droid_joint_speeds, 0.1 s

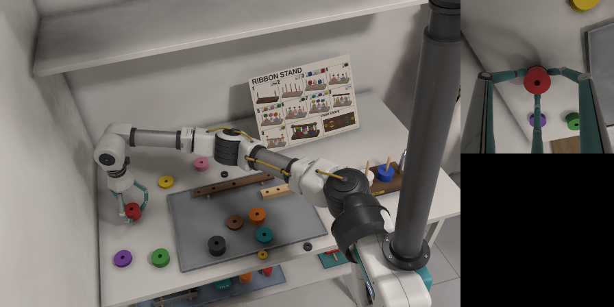R joints 82 51 -58 48 -111 98 33, 674 -504 33, 0 0 -100, -76 65 0, 49, tips 0 -31 198, 26 16 199, -27 16 199. Torso joints 253. Base. Camera 381 404 1133, -5 -71 -70, -99 13 -7

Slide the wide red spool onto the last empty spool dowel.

[-0.07, 0.27, 0.06, 0.98, 0.24, 0.28, 0.44, 0.81, 0.000, -0.015, 0.006, 0.019, 0.002, 0.009, -0.019, 0.013, 0.010, 0.000, 0.000, 0.000, 0.00]
